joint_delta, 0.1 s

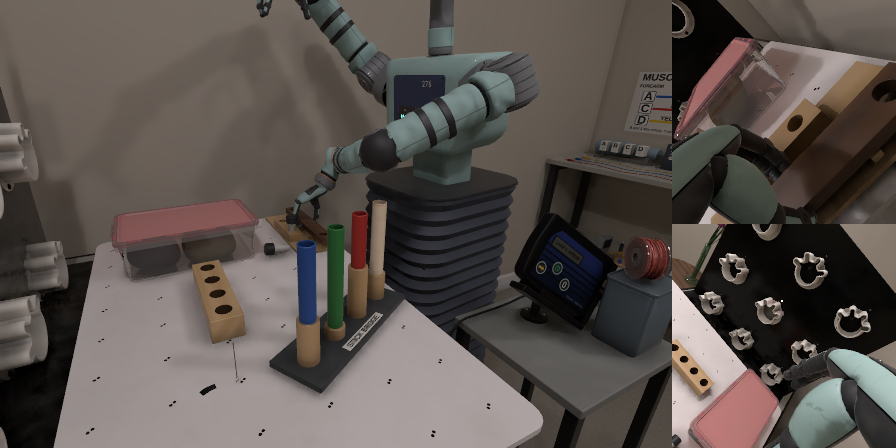R joints 142 58 -86 98 -109 106 -143, 428 -70 557, 0 0 -100, 100 0 0, 81, tips 13 -10 103, 18 89 104, 3 89 105. L joints 74 -4 -93 85 62 -106 142, 342 -164 32, 1 0 -100, -100 9 -1, 33, tips 13 -15 105, 18 -60 105, 3 -61 105. Torso joints 273. Base. Camera 814 762 429, -49 -79 -36, -85 52 1

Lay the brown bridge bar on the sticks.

L512508521525526468508485t502479495i499512497m500506498
